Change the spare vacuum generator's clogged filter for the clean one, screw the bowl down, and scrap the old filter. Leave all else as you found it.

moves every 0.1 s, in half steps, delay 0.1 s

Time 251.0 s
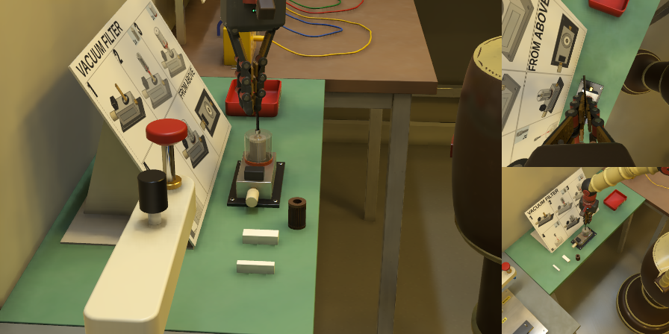C526 R499620554496600498598504521002e577479573

R516496501498542500500
R516496499500540500500
R516496499500540500500
R516496499500540500500
R514496499498540500500
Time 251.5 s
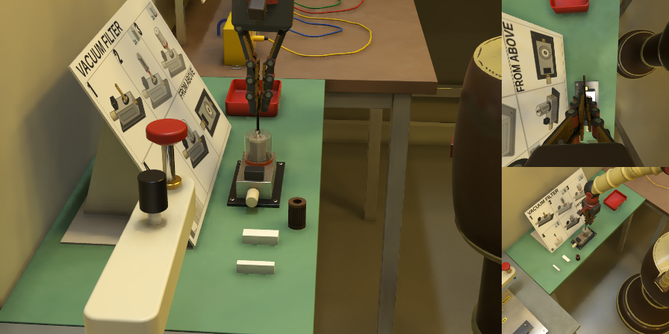C526 R502620554495600499599504485002e579478573

R514496499498540500500
R514496497498542500500
R514494497500542500500
R514494497500540500500
R514496497500540500500
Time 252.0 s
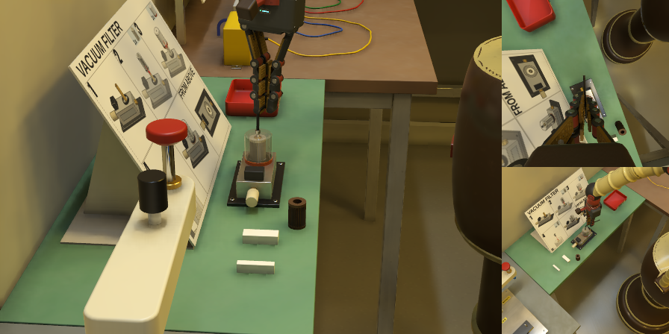C526 R505620553496600501587504452002e581477572

R514496495500540502500
R514496495500540500500
R512496495500536500500
R510496496500530500500
R508496496500522500500
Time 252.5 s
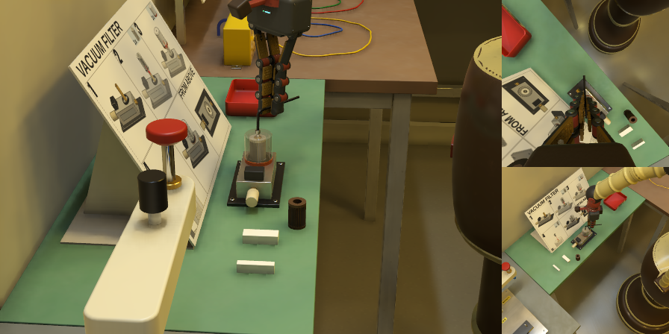C526 R507620551495600502567505426002e583476571

R506496498500516500500
hold
hold
hold
R502494502500494500500
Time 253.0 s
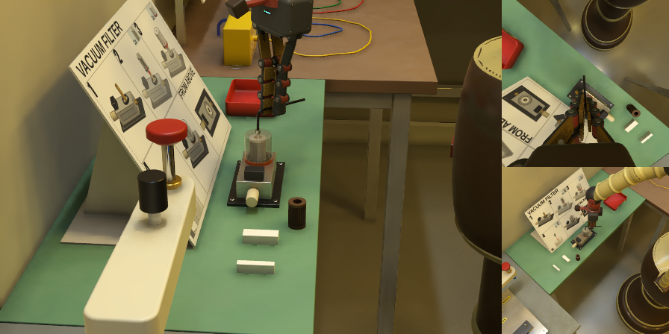C526 R508620551496600502560505420002e583476571

R502494504500490500500
R500492504500488500500
R500490504500488500500
R500488506500486500500
R498488506500480500500
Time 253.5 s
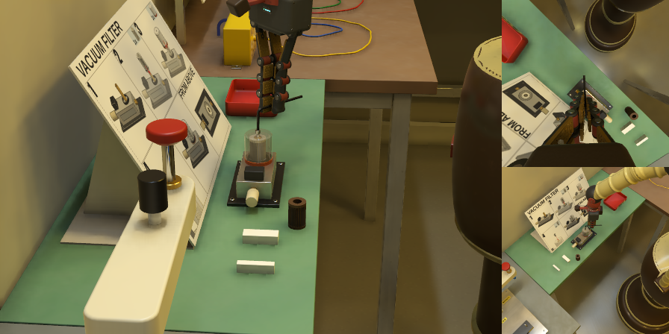C526 R507619552496600502567504426002e583476571

R494490508500468500500
R492492510500456500500
R492496510500456500500
R494496508500462500500
R492496506500460500500
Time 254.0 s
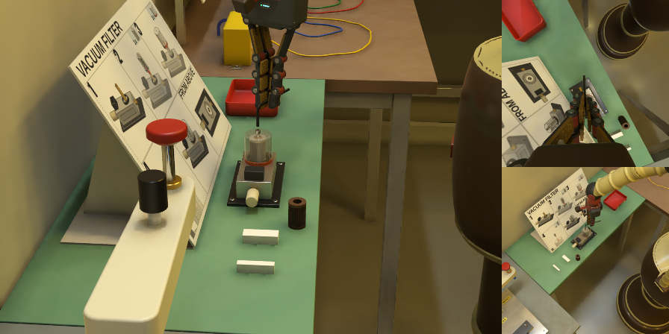C526 R505618553496600501587504451002e582476572

R488496505500450502500
R484498505500434502500
R480498505500422500500
R476496503500416500500
R474496499500414500500
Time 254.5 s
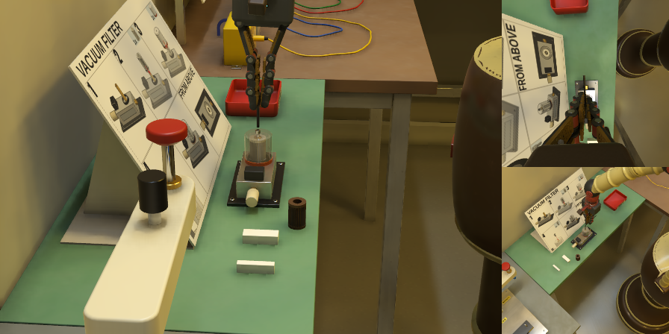C526 R500618554496600498600504507002e578478573

R476496493500414500500
R478496491500414500500
R483496487500414502500
R485494485498414502500
R487494481500414502500
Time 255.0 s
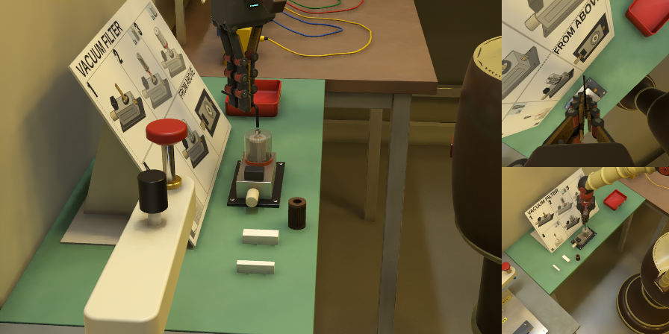C526 R495618551498600496569504573002e574480572

R487494479500414500500
R493496478500414500500
R495498476500414500500
R499496476500416500500
R503496474500416500500
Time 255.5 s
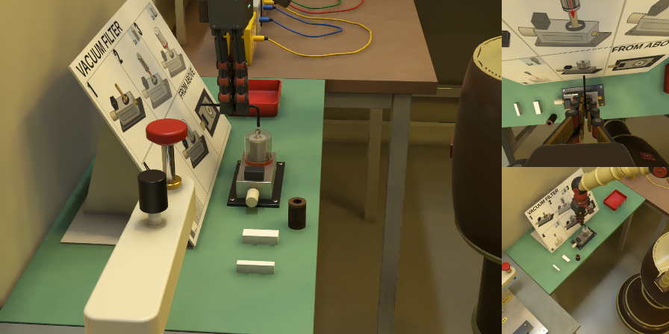C526 R493618546502600496501504600002e570483569

R509496474498414500500
R511496474498414500500
R515496477500414500500
R517496479500414500500
R521496481500414500500
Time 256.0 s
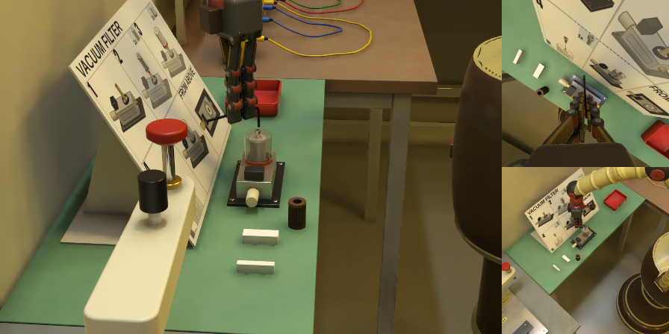C526 R495618539505600498433504574002e570484565

R523496485498414500500
R527496489500414500500
R528496493500414500500
R528498497500416500500
R530500501500416500500
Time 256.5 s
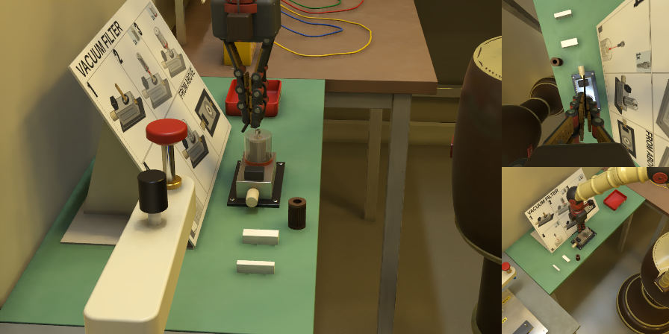C526 R501618537505600502401505509002e574482563

R528498505500414500500
R528494509500414500500
R526494511498414500500
R525496513498414500500
R523498519500414500500
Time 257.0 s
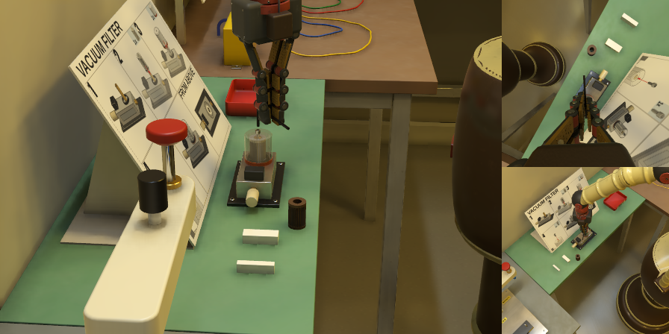C526 R506618539503600504420504440002e579479564

R519498521502416500500
R515498521500426500500
R513500519500438500500
R507500514500454500500
R505500512500466500500
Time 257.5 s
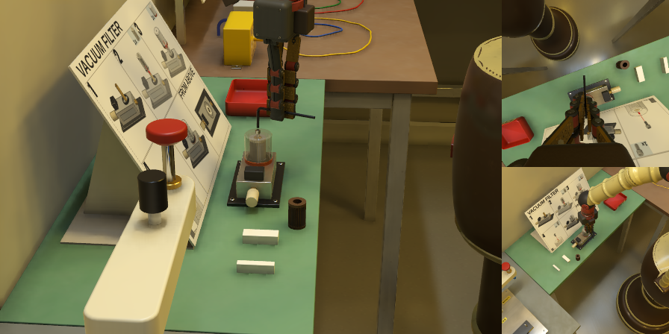C526 R509619543500600505468505405002e582477566

R504498506500480500500
hold
hold
hold
R502498502
R502500502
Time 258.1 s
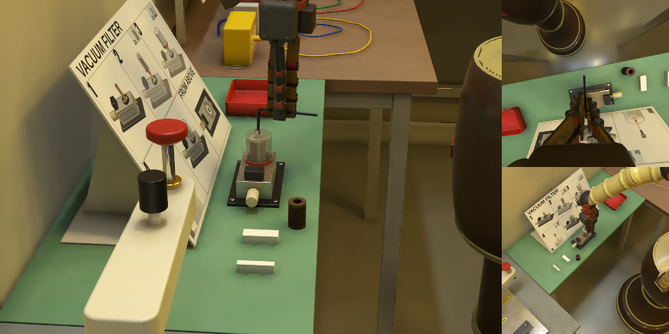C526 R509619544500600505477505403002e582477566

hold
R502500500
R504500500
R504500500
R504500500
